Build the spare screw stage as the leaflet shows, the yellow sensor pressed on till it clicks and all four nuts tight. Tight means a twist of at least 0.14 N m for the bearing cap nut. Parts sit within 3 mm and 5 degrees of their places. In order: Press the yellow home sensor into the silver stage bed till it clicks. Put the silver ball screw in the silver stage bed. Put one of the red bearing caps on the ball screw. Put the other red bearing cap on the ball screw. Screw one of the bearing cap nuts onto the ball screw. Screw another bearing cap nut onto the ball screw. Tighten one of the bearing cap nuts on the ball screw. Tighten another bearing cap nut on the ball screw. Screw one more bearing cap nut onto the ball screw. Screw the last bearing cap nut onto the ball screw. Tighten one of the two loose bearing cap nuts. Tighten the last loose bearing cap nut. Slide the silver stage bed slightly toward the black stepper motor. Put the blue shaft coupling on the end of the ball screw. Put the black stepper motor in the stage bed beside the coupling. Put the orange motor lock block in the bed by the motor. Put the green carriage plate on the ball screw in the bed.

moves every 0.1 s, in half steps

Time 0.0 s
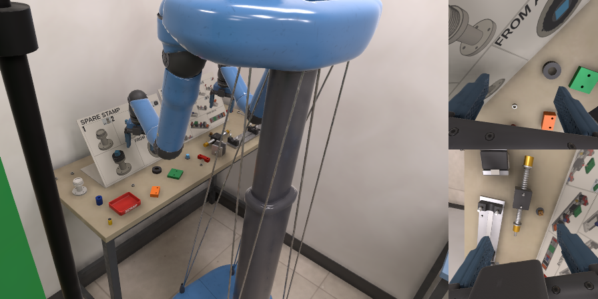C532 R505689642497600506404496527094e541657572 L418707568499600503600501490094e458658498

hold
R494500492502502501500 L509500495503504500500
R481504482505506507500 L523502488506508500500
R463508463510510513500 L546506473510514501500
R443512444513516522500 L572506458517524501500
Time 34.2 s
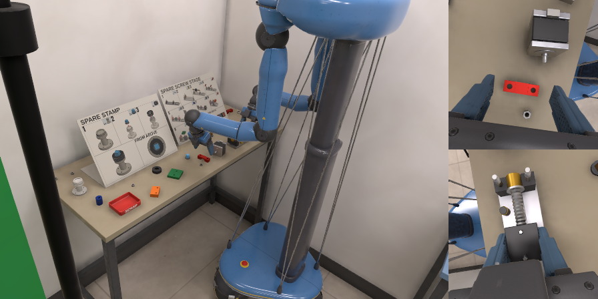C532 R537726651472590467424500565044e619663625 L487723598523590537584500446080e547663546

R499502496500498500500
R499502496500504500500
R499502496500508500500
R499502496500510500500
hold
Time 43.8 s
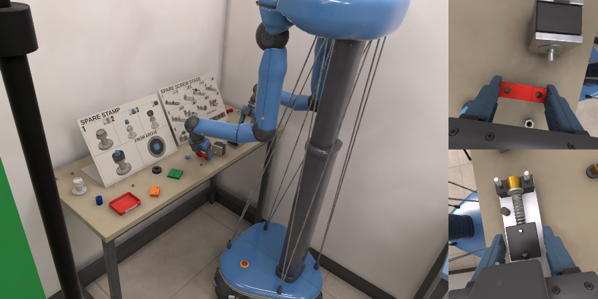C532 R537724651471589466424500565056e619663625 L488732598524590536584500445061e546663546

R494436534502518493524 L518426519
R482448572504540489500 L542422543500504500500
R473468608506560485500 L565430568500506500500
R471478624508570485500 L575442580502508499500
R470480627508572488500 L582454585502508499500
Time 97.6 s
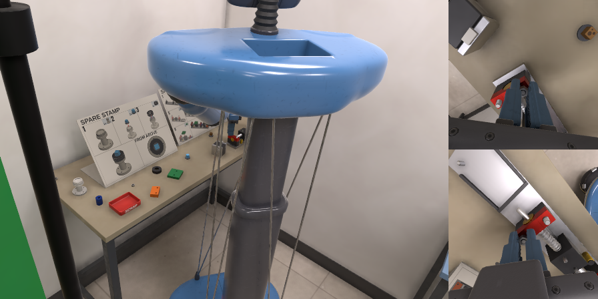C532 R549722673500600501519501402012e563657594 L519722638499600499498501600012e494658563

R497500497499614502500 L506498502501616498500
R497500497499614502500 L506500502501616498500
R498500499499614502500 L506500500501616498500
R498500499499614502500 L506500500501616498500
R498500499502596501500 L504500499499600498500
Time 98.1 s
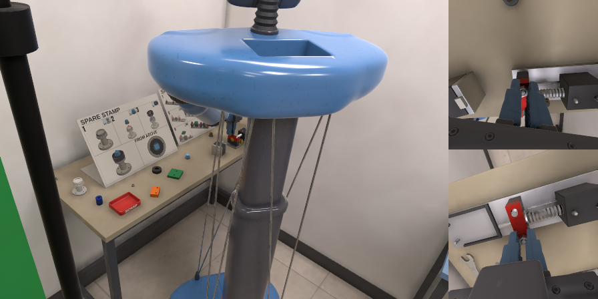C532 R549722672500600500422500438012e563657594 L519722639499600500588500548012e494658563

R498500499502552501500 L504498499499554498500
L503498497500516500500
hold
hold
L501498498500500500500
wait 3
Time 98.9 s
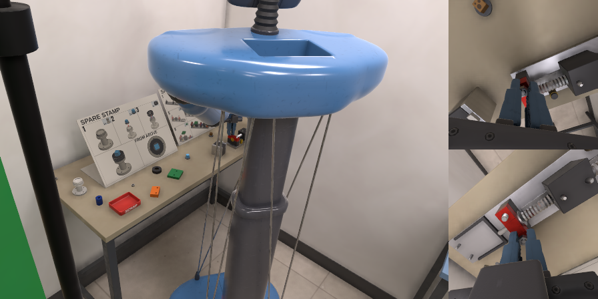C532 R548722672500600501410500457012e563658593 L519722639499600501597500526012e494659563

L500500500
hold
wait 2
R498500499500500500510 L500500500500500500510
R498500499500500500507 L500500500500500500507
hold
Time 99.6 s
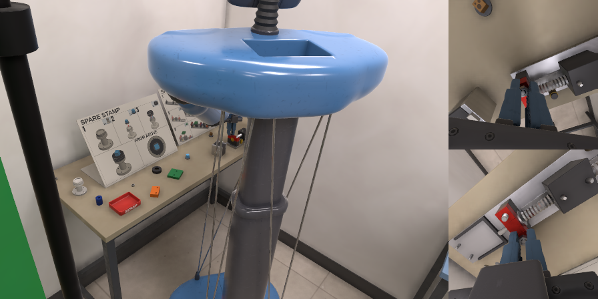C532 R548722672500600501410501457012e563658593 L519722639499600501597501526019e494658563

hold
L498498499
hold
R502498501500494500500 L501498498500494500500
R502498501500456500500 L502500499501456498500
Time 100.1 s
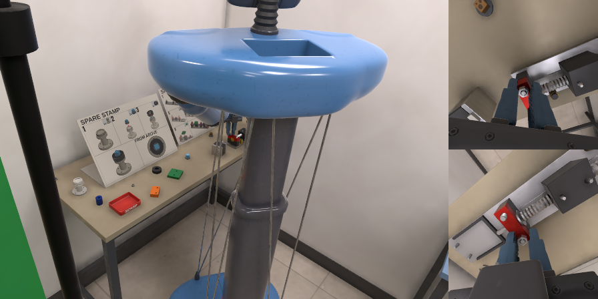C532 R548722672500600501410500456019e562658594 L519722639499600500596500528019e494658563

R500498500500412500500 L502500499501412498500
R499500498500392500500 L501500498500390500500
R499500498500386500500 L501498498498386499500
R500500500500384500500 L501498498498386499500
R500498500500386500500 L500500500500386500500
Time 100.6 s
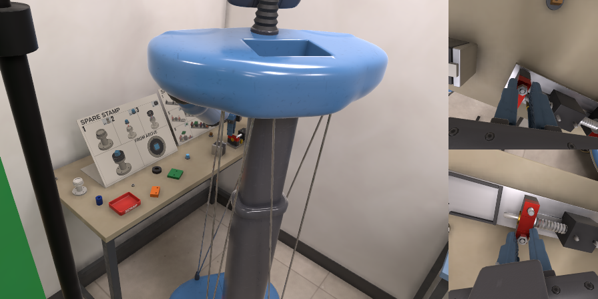C532 R548722672500600501487500401019e563658594 L520722638500600500531500595019e494658563

R500498500500386500500 L502500501500386500500
R501500498500386500500 L500498500500386500500
R501500498500386500500 L500498500500386500500
R500498500500386500500 L501500498500386500500
R500498500500386500500 L501500498500386500500
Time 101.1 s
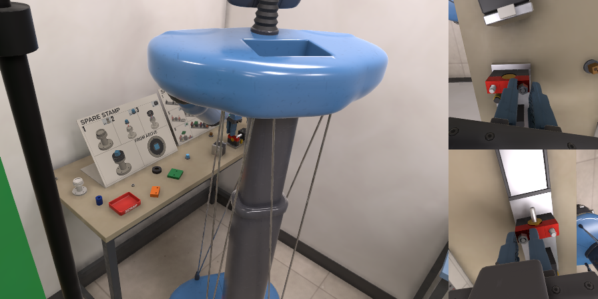C532 R548722672499600500575501433019e563657594 L520722639500600500438500579019e494658563

R500498500501386498500 L500500500500386500500
R501500498501386498500 L500498500500386500500
R500500500500386500500 L500498500500386500500
R500500500500386500500 L501500498500384500500
R500498500500386500500 L500500500500384500500
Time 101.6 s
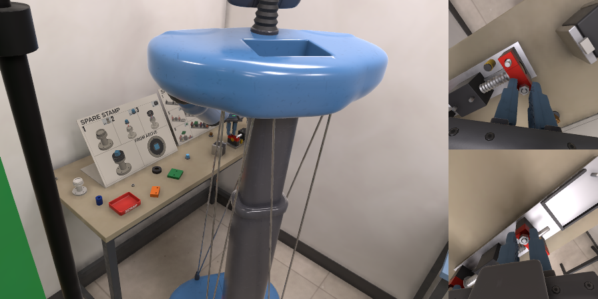C532 R548722672500600500589500545019e563657594 L520722638500600500404500471019e494658563

R501498498500386500500 L500500500500386500500
R500498500500386500500 L500498500500386500500
R500500500500386500500 L501498498500386500500
R500500500501384498500 L501500498500386500500
R500500500501384498500 L500500500500386500500
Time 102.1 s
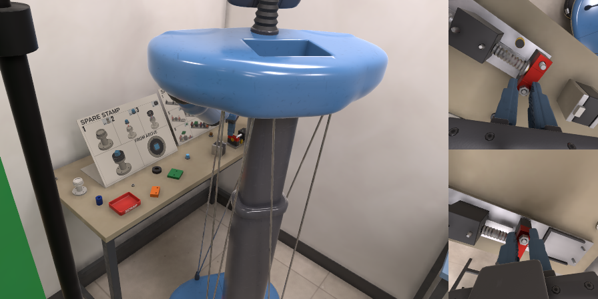C532 R548722672501600500501500600019e562657594 L520722638500600500482500402019e494658563

R500498500500386500500 L500500500500386500500
R500498500500386500500 L500498500502386501500
R501500498500392500500 L499500498502392501500
R501500498500430500500 L501500498500430500500
R500498500500474500500 L500498500500474500500
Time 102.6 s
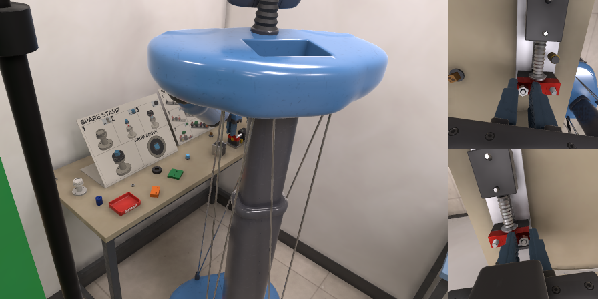C532 R548722672501600500419500559019e562657594 L520722638500600500569500428019e494658563

hold
L500500500500500500500
hold
R501500498500500500481 L500498500500500500481
hold
hold
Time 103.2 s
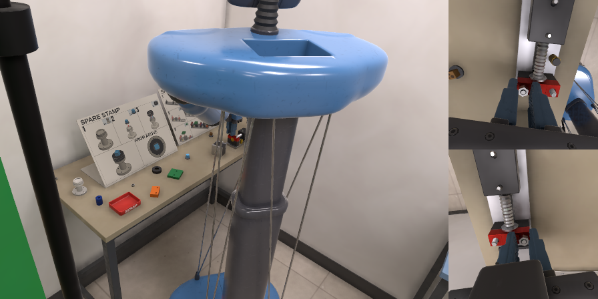C532 R548722672501600500418500557019e562657594 L520722639500600500571500430019e494658563

hold
hold
hold
R500498500500506500500 L500500500500506500500
R500498500500544500500 L500500500500544500500
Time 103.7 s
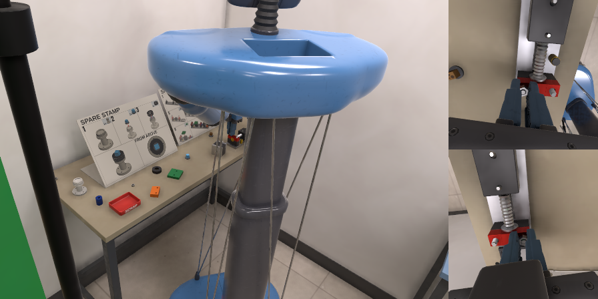C532 R548722672500600500419500558012e562657594 L520722638500600500570500428012e494658563

R500500500500588500500 L500500500500588500500
R500500500500608500500 L500500500500608500500
R501500498500614500500 L498500499500614500500
R501500498500616500500 L498500499500616500500
R501500498500614500500 L498500501500614500500
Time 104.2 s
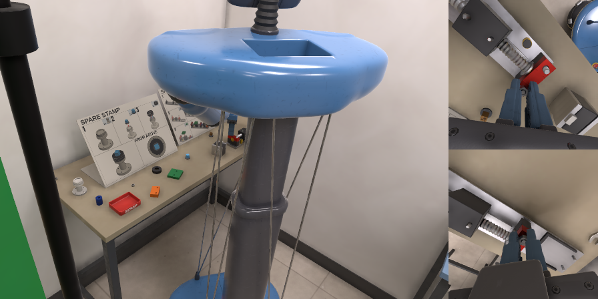C532 R548722673500600500503500600012e562657594 L520722638500600500480500402012e494659563

R501500498500614500500 L499500502500614500500
R501500496500614500500 L499500502500614500500
R501500496498614499500 L499500504501614498500
R501500496498614501500 L499500504501614498500
R499500496498614501500 L499500504502614501500
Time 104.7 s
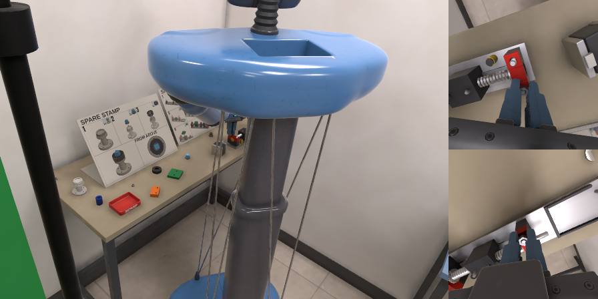C532 R548722673500600500590500544012e562657594 L520722638500600499404500473012e494658563

R499500496498616501500 L501500504502614501500
R499500496498614501500 L501500504502614499500
R499500496498614501500 L501500504502616499500
R497500495499614502500 L503500505502614499500
R497500495499614502500 L503500503502614499500
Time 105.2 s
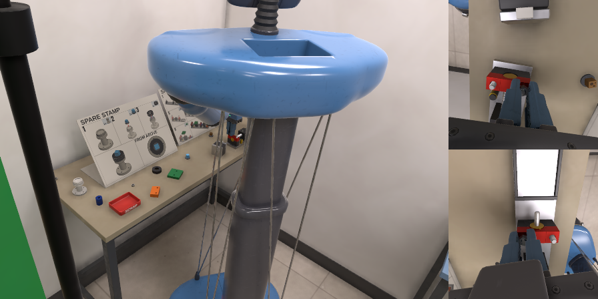C532 R549722673500600500580500440012e563657594 L519722638499600499431500573012e494658563

R497500495498614501500 L503500503502614499500
R497500497498614501500 L503500503501614498500
R497500497499614502500 L503500503501616498500
R497500497499614502500 L504500501501616498500
R497500497499614502500 L504500501501614498500
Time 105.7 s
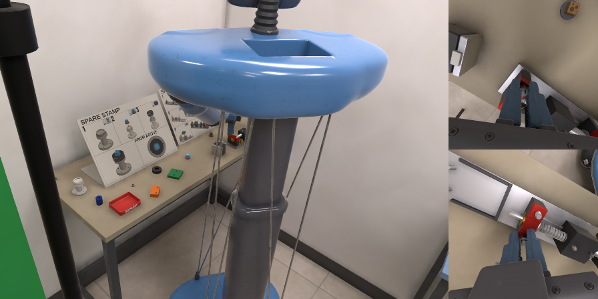C532 R549722673500600500495500400012e563657594 L519722638499600500523501597012e494658563

R496500499500614500500 L504500501501614498500
R496500499500614500500 L504500501501614498500
R496500499500608500500 L504500499500608500500
R498500499502570501500 L502500499500572500500
R498500499501526502500 L502500499501528498500
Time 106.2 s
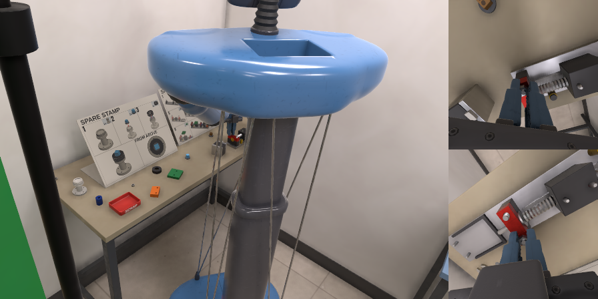C532 R548722672500600500411501455012e563658594 L519722639499600500596501528012e494658563

hold
R498500499500500500500
hold
R498500499500500500510 L502500499500498500510
R498500499500500500507 L502500499500498500507
hold
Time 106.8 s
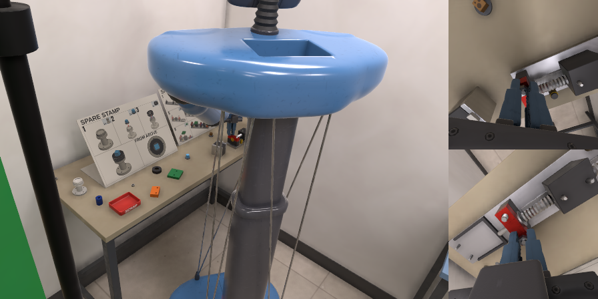C532 R548722672500600501409500458013e563658594 L519722639499600500597500526012e494658563

hold
R500498500
hold
hold
hold
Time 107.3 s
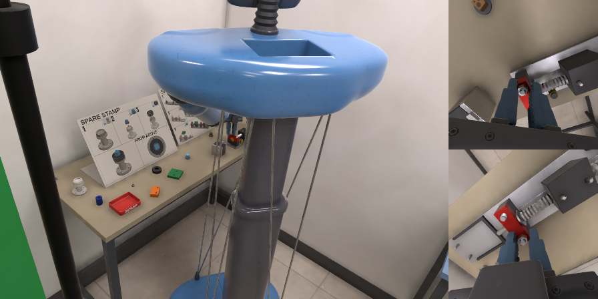C532 R548722672500600500410500457019e562657594 L520722638500600500596500526019e494658563

R500500500500494500500 L500500500500496500500
R500500500500456500500 L498500499500456500500
R500498500500412500500 L498498499500412500500
R501498498500390500500 L500498500500390500500
R501500498500386500500 L500498500500386500500
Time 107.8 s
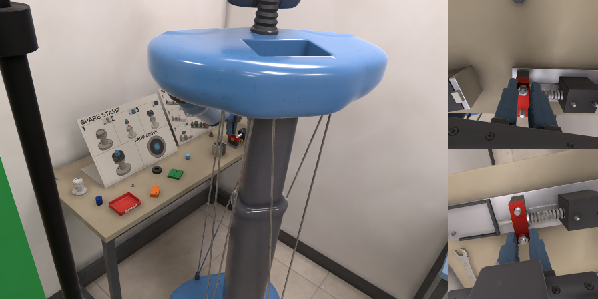C532 R548722672500600500446500416019e563658594 L520722639500600500568500573019e494658563

R501500498500386500500 L500500500500386500500
R500500500500386500500 L500500500500386500500
R500500500500386500500 L500500500500386500500
R500498500500386500500 L501500498500386500500
R500498500500386500500 L501498498500386500500
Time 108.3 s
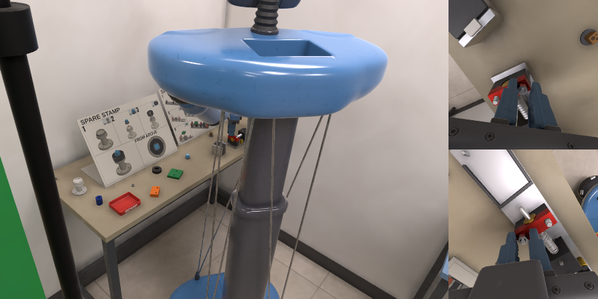C532 R548722672499600500550500413019e563657594 L520722639500600500467500594019e494658563

R500498500500386500500 L501498498500386500500
R501500498500386500500 L500500500500384500500
R501500498500386500500 L500500500500384500500
R500500500500386500500 L500498500500386500500
R500498500501386498500 L500500500500386500500
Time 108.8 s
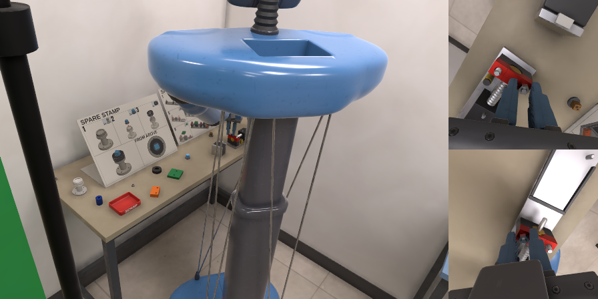C532 R548723672499600500600501504019e563657594 L520722639500600500401500514019e494658563

R500498500501386498500 L500500500500386500500
R499500498500384500500 L501498498500386500500
R500500500500384500500 L501498498500386500500
R500500500500386500500 L501500498500386500500
R500498500500386500500 L500500500500386500500
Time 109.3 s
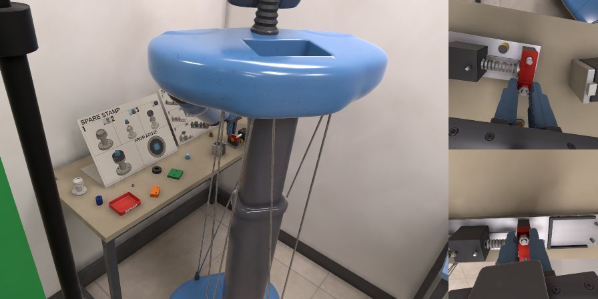C532 R548723672500600500543500590019e562657594 L520722638500600500442500419019e494658563

R501498498500386500500 L500500500500386500500
R501498498500386500500 L500498500500386500500
R500500500500386500500 L500498500502386501500
R500500500500386500500 L498500499502384501500
R500498500500390500500 L501500498500390500500
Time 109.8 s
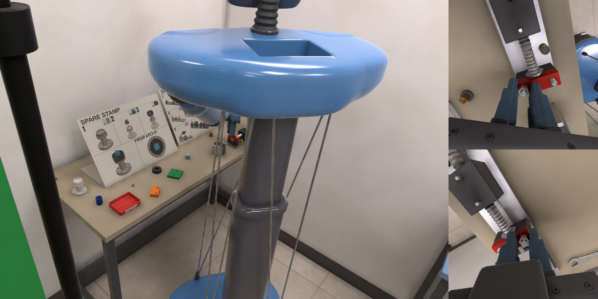C532 R548723672500600500440500580019e562657594 L520722638500600500546500411019e494658563

R500498500502428501500 L500498500500430500500
R500500500502474501500 L500498500500474500500
L500500500
hold
R500498500500502500481 L500500500500502500481
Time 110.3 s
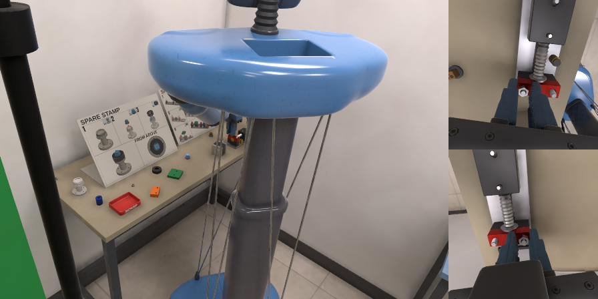C532 R548723672500600500418500557019e563657594 L520722639500600500571500430019e494658563

hold
hold
hold
hold
hold
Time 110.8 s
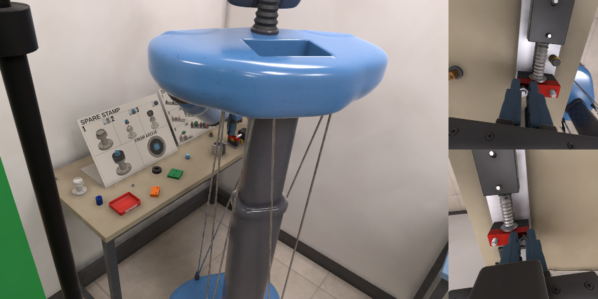C532 R548722672500600500418500557012e563657594 L520722639500600500571500429012e494658563

R501500498500504500500 L500498500500504500500
R501500498500542500500 L500498500500544500500
R501500498500588500500 L500498500500590500500
R501500498500610500500 L498498499500610500500
R501500498498614499500 L498498499500614500500
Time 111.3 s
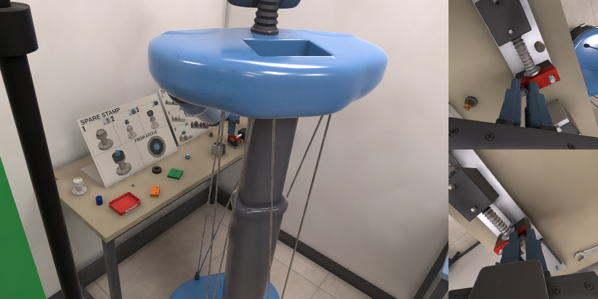C532 R548722673500600501460500592012e563657594 L520722638500600500523500403012e494658563

R501500498498616499500 L498498501500616500500
R501500498500614500500 L498498501500614500500
R501500498500614500500 L499498502502614501500
R501500498498614499500 L499498502502616501500
R499500498498614499500 L499498504500616500500
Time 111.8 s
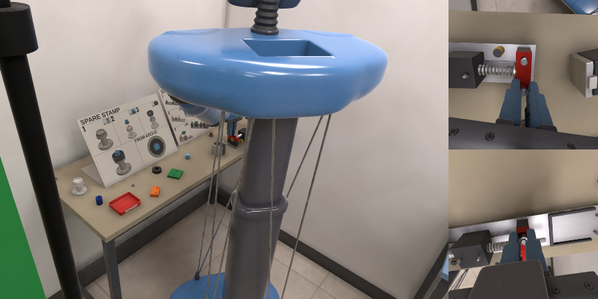C532 R548722673500600500571500570012e562657594 L520723638500600500418499443012e494659563

R499500498500616500500 L499498504500616500500
R499500496499614502500 L499498504501614498500
R499500496499614502500 L501498504502614499500
R499500496498614501500 L501498504502616499500
R499500498498616501500 L501498504502616499500
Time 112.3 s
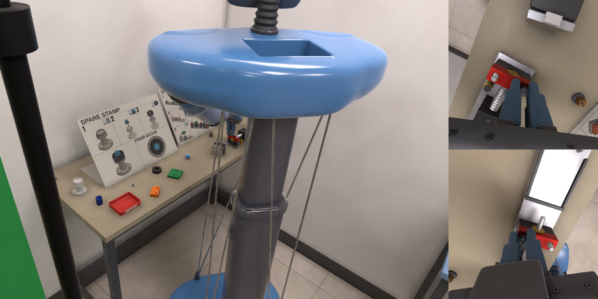C532 R548723673500600500595500469012e563657594 L519723638500600499411500547012e494658563

R499500498499614502500 L503498505502616499500
R499500498499614502500 L503498505502616499500
R497500497499614502500 L503498503502616499500
R497500497499616502500 L503498503502616499500
R497500497499614502500 L503498503501616498500
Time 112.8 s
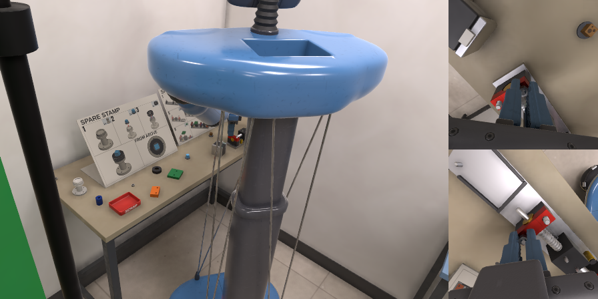C532 R548723673500600500516500401012e563657594 L519723638500600500501500600012e494659563

R497500497499614502500 L504498501501616498500
R499500498499614502500 L504498501501614498500
R499500498499614502500 L504498501500616500500
R499500498500614500500 L504498501501616498500
R498500499500610500500 L504498499501610498500
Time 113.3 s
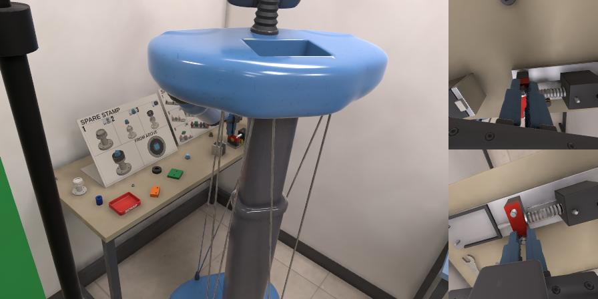C532 R548723672500600500420500439012e563657594 L519723639500600500589500546012e494658563

R498500499500570500500 L502498499501572498500
R498500499500526500500
L502498499500504500500
hold
R498500499500500500510 L502498499500500500510
R498500499500500500507 L502498499500500500507
